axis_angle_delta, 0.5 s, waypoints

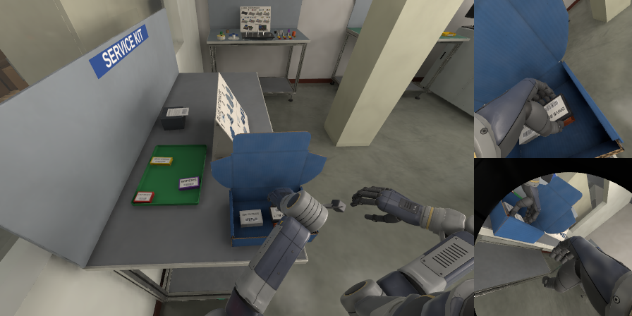R 401 -414 938, 41 27 -87, 57 67 48, 44, tips 15 18 125, 21 76 126, 4 77 126, -13 77 122, -27 79 109. L 428 -176 899, -1 0 -100, -100 -2 1, 49, tips 14 -13 124, 21 -78 125, 4 -78 125, -12 -78 122, -27 -90 109. Base. Camera 114 -6 1475, 71 -3 -71, -5 -100 0

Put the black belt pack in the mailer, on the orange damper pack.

right position: 0.0 0.0 0.0; gripper: 4.4; thumb: 0.0 0.0 0.0; index: 0.0 0.0 0.0; middle: 0.0 -0.1 0.0; ring: 0.0 -0.1 0.0; little: 0.0 0.0 0.0
left position: 0.0 0.2 -0.4; gripper: 5.3; thumb: 0.0 0.2 0.0; index: 0.0 -0.2 0.0; middle: 0.0 -0.2 0.0; ring: 0.0 -0.2 0.0; little: 0.0 -0.2 -0.1
base: 0.0 0.0 0.0
